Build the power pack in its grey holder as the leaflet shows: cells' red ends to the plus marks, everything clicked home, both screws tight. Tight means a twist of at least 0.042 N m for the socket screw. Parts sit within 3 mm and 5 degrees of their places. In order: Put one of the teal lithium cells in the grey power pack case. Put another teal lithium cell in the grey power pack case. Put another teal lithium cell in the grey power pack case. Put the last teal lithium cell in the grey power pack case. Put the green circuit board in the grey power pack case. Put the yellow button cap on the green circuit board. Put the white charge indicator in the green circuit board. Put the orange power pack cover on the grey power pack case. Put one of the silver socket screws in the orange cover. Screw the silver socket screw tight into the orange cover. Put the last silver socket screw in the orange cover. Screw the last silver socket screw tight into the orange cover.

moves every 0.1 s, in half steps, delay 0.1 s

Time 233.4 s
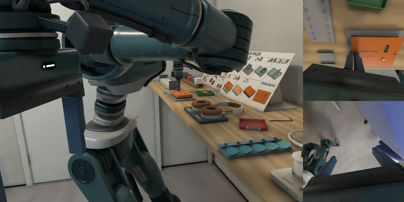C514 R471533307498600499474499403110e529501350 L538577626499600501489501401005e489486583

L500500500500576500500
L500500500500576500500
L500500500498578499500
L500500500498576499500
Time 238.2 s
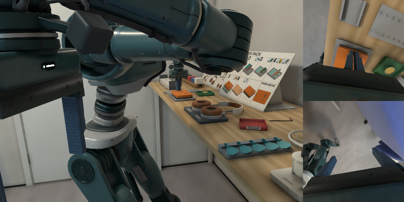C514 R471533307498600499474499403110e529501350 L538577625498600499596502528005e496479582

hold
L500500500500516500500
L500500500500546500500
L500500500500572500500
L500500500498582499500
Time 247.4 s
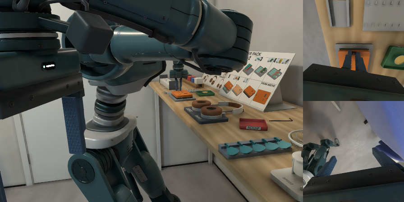C514 R471533307498600499474499403110e529501350 L537577625498600500600502506012e494480583

L499500502500448500500
hold
L502500501
L500500500500500500500
hold
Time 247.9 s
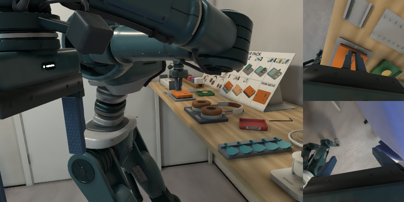C514 R471533307498600499474499403110e529501350 L538577625498600500592502538012e496479582

L500500500
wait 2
L500500500500500500496
hold
L500500500500500500497
L500500500500500500497
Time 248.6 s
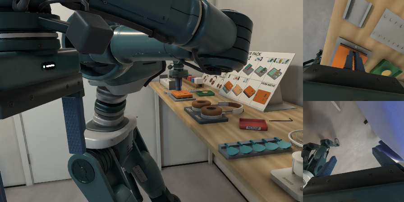C514 R471533307498600499474499403110e529501350 L538577625498600500592502538007e496479582

hold
hold
L500500500500500500504
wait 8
L500500500500504500500
L500500500500512500500
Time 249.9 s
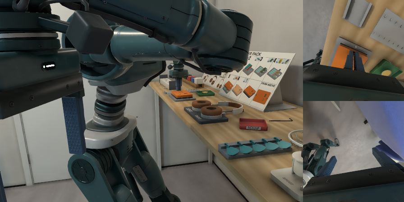C514 R471533307498600499474499403110e529501350 L538577625498600500592502538005e496479582

L500500500500520500500
L500500500500524500500
L500500500500524500500
L500500500500522500500
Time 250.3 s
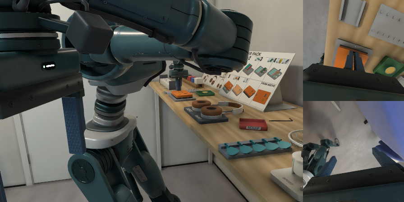C514 R471533307498600499474499403110e529501350 L538577625498600500597502524005e495479582

L500500500500522500500
L500500500500522500500
L500500500500522500500
L500500500500522500500
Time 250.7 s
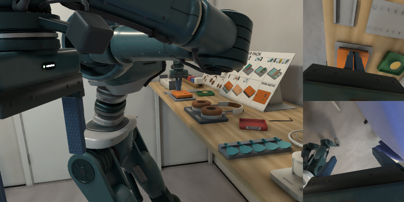C514 R471533307498600499474499403110e529501350 L538577625498600500600502509005e495480583

L500500500500522500500
L500500500500522500500
L500500500498524499500
L500500500498524499500
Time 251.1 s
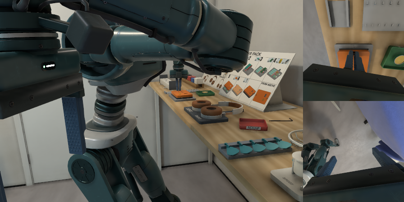C514 R471533307498600499474499403110e529501350 L538577625498600501600502493005e494480583

L500500500500522500500
L500500500500522500500
L501500498500522500500
L501500498500522500500
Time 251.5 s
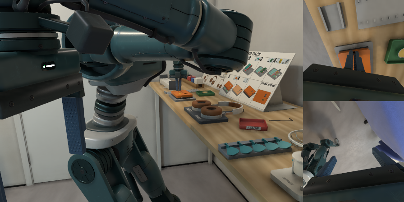C514 R471533307498600499474499403110e529501350 L538577625498600500597502476005e493481583

L500500500500522500500
L500500500500522500500
L500500500500522500500
L500500500500522500500
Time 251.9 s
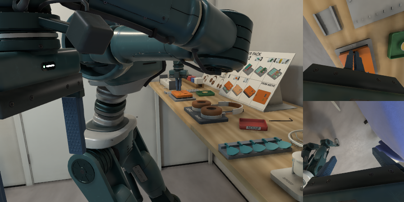C514 R471533307498600499474499403110e529501350 L538577625498600501592502461005e493482583

L500500500500522500500
L500500500500522500500
L500500500500518500500
L500500500500510500500
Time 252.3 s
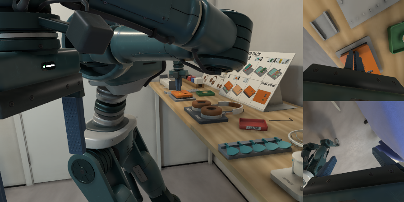C514 R471533307498600499474499403110e529501350 L538577625498600501586502448005e492482583

hold
hold
L500500500500514500500
L500500500500542500500
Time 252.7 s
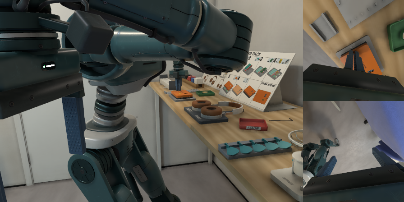C514 R471533307498600499474499403110e529501350 L538577625498600501583502444005e492482583

L500500500500566500500
L500500500500576500500
L498500499500574500500
L498500499499558502500
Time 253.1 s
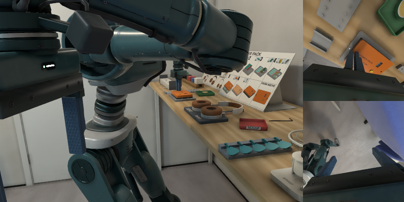C514 R471533307498600499474499403110e529501350 L538577626499600502549502413005e490484583

L498500499499538502500
L500500500500528500500
L500500500500526500500
L500500500500490500500
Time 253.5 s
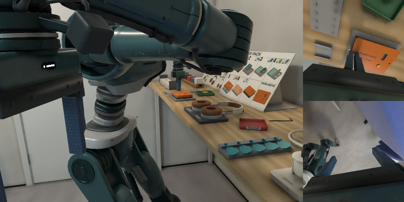C514 R471533307498600499474499403110e529501350 L538577626499600502522502403005e489485583

hold
hold
hold
hold
L500500500500500500515
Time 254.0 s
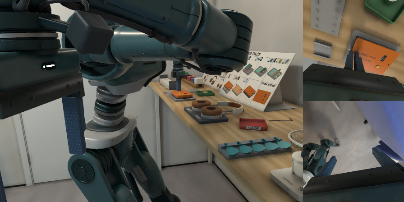C514 R471533307498600499474499403110e529501350 L538577626499600501529502404005e489485583

L500500500500500500507
hold
hold
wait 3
L500500500500482500500
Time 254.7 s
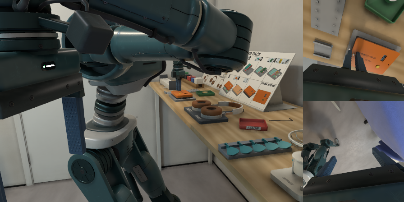C514 R471533307498600499474499403110e529501350 L538577626499600501529502404012e489485583

L500500500500446500500
L500500500500416500500
L500500500502404501500
L500500500502422501500
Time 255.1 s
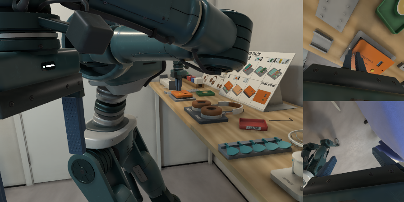C514 R471533307498600499474499403110e529501350 L538577626499600501559502419012e490483583

L500500500500458500500
hold
hold
L500500500500500500500
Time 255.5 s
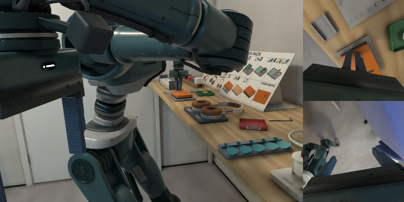C514 R471533307498600499474499403110e529501350 L538577625498600501584502445012e492482583

hold
hold
L500500500500500500488
hold
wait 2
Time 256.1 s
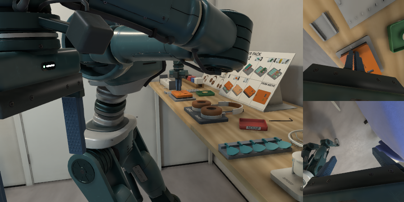C514 R471533307498600499474499403110e529501350 L538577625498600501584502446006e492482583

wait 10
L500500500500504500500
L500500500500514500500
L500500500500520500500
L500500500500522500500
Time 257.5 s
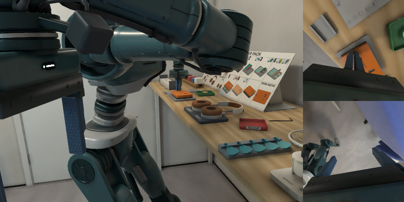C514 R471533307498600499474499403110e529501350 L538577625498600501582502442005e492482583

L500500500500522500500
L500500500500522500500
L500500500500522500500
L500500500500522500500
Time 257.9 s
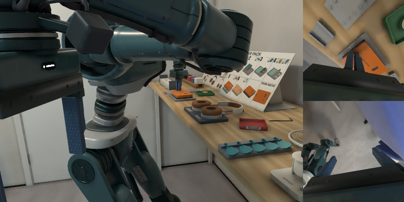C514 R471533307498600499474499403110e529501350 L538577626499600501571502430005e491483583

L500500500500524500500
L500500500500524500500
L500500500500522500500
L500500500500522500500
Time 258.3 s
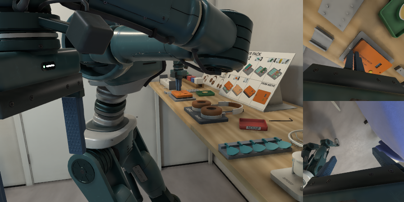C514 R471533307498600499474499403110e529501350 L538577626499600502557502418005e490483583

L500500500500522500500
L500500500500522500500
L500500500500522500500
L500500500500522500500
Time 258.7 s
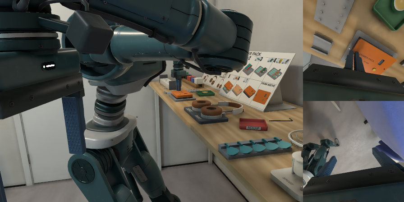C514 R471533307498600499474499403110e529501350 L538577626499600502545502411005e490484583

L500500500500522500500
L500500500500522500500
L500500500500522500500
L500500500498522499500
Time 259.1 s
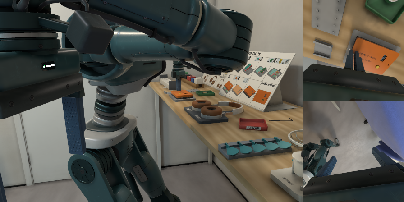C514 R471533307498600499474499403110e529501350 L538577626499600502530502405005e489484583

L500500500498522499500
L500500500500522500500
L500500500500522500500
L500500500500522500500
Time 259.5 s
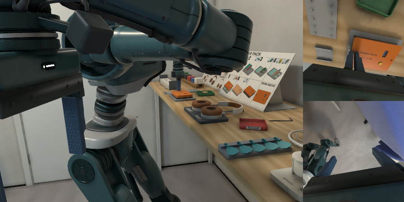C514 R471533307498600499474499403110e529501350 L538577626500600501512501401005e489485583

L500500500500518500500
L500500500500510500500
hold
hold
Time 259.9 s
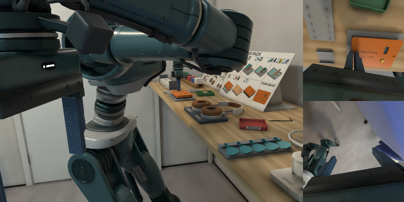C514 R471533307498600499474499403110e529501350 L538577626500600501502501400005e488486583

L500500500500514500500
L500500500500544500500
L500500500500570500500
L500500500500580500500
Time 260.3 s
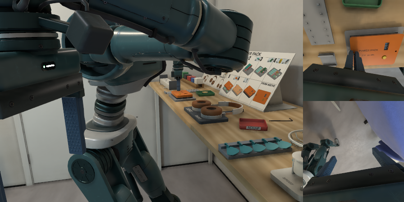C514 R471533307498600499474499403110e529501350 L539577626500600501481501402005e488486583

L500500500500580500500
L500500500500580500500
L500500500500580500500
L498500499498580499500
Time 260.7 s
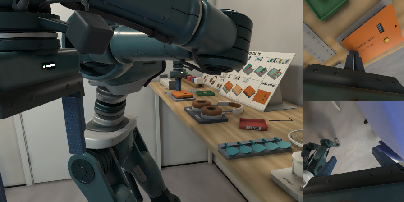C514 R471533307498600499474499403110e529501350 L539577626501600501431501428005e486488583

L498500499498580499500
L500500500500566500500
L500500500500536500500
L500500500500512500500
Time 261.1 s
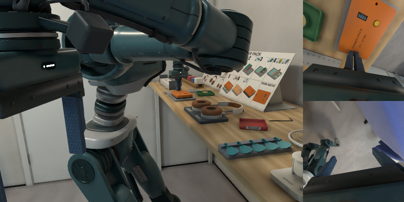C514 R471533307498600499474499403110e529501350 L539577626501600500405501470005e485490583

hold
hold
L500500500500500500514
L500500500500500500507
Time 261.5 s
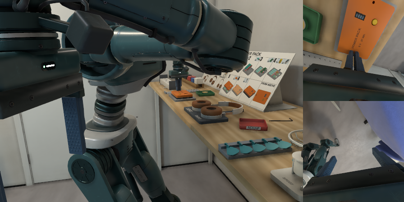C514 R471533307498600499474499403110e529501350 L539577626501600500404501472005e485490583

hold
hold
hold
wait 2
L500500500500478500500
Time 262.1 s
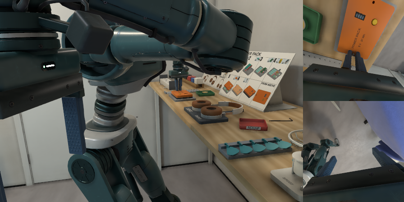C514 R471533307498600499474499403110e529501350 L539577626501600500404501472012e485490583

L500500500500434500500
L500500500500400500500
L500500500502386501500
L502500501502384501500
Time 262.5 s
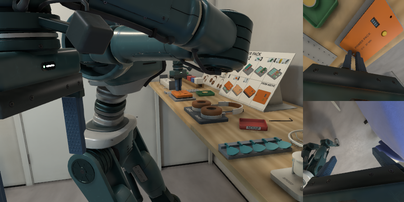C514 R471533307498600499474499403110e529501350 L539577626501600500429501429012e486489583

L500500500500382500500
L500500500500382500500
L499500502500382500500
L500500500500384500500
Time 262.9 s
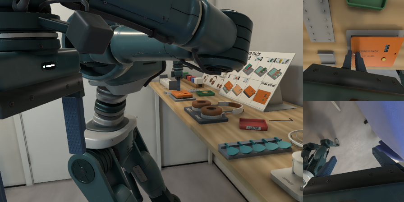C514 R471533307498600499474499403110e529501350 L538577626500600501506501400012e488486583

L500500500502384501500
L500500500502404501500
L500500500500448500500
hold
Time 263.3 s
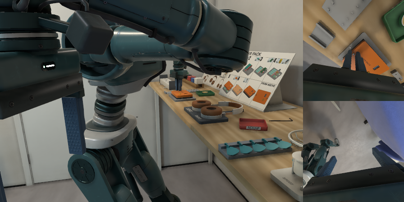C514 R471533307498600499474499403110e529501350 L538577626498600502567502426012e491483583

L500500500500498500500
hold
hold
L500500500500500500496
hold
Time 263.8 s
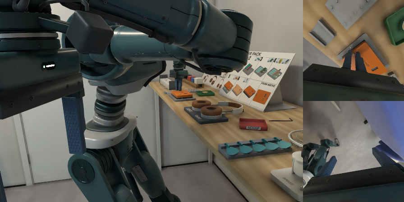C514 R471533307498600499474499403110e529501350 L538577626498600502573502431012e491483583

L500500500500500500497
hold
hold
L500500500500500500504
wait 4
L500500500500514500500
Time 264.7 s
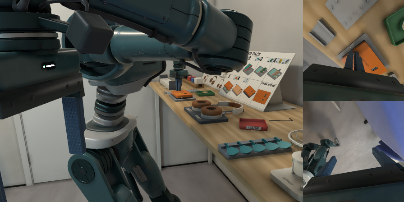C514 R471533307498600499474499403110e529501350 L538577626498600502573502431006e491483583

L500500500500544500500
L500500500500568500500
L500500500498576499500
L500500500498578499500
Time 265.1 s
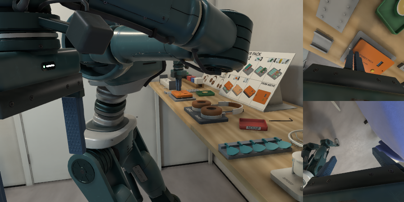C514 R471533307498600499474499403110e529501350 L538577626499600502546502411006e490483583

L500500500500578500500
L500500500500578500500
L500500500500578500500
L500500500500578500500
